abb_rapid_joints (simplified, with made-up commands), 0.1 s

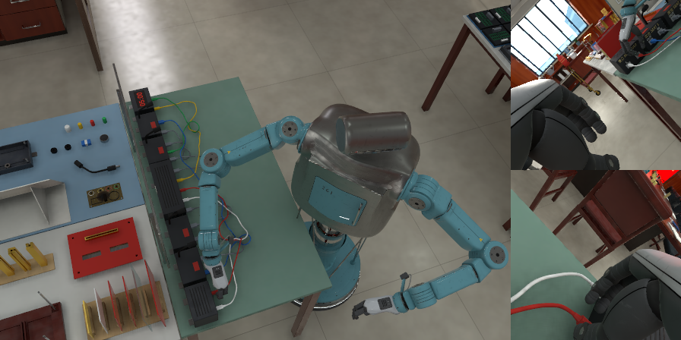R joints 61 46 -73 81 78 -41 -24, 556 -234 60, 7 -5 -100, 64 77 1, 25, tips 15 27 124, 21 67 125, 4 67 125. L joints 9 70 -15 123 85 -40 -22, 419 250 182, 19 -23 -96, -62 73 -30, 28, tips 15 -25 125, 21 -68 126, 4 -68 125. Torso joints 348. Base. Camera 1048 117 1795, -49 -24 -84, -50 86 4
T_ROB_R: MoveAbsJ [60.8,46.4,-72.9,81.0,77.7,-41.0,-23.8], v10, fine, tool0;
T_ROB_R: g_MoveTo 25.2;
T_ROB_R: Set_thumb [15.0,26.9,124.4];
T_ROB_R: Set_index [21.4,67.2,125.1];
T_ROB_R: Set_middle [3.9,67.0,125.2];
T_ROB_L: MoveAbsJ [8.8,70.2,-14.8,123.2,85.0,-39.7,-21.8], v10, fine, tool0;
T_ROB_L: g_MoveTo 28.0;
T_ROB_L: Set_thumb [15.2,-25.2,124.6];
T_ROB_L: Set_index [21.2,-68.0,125.6];
T_ROB_L: Set_middle [4.2,-68.2,125.2];
Set_torso [348.0];
Set_base [0.0,0.0,0.0];

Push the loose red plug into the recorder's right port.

T_ROB_R: MoveAbsJ [60.7,55.0,-71.7,94.8,76.8,-40.4,-17.0], v600, fine, tool0;
T_ROB_R: g_MoveTo 25.6;
T_ROB_R: Set_thumb [15.1,26.5,123.9];
T_ROB_R: Set_index [21.4,68.1,125.1];
T_ROB_R: Set_middle [4.0,66.7,124.9];
T_ROB_L: MoveAbsJ [8.8,70.3,-14.8,123.3,84.9,-39.7,-21.7], v10, fine, tool0;
T_ROB_L: g_MoveTo 27.9;
T_ROB_L: Set_thumb [15.0,-25.3,124.6];
T_ROB_L: Set_index [21.2,-68.4,125.1];
T_ROB_L: Set_middle [4.2,-68.1,125.3];
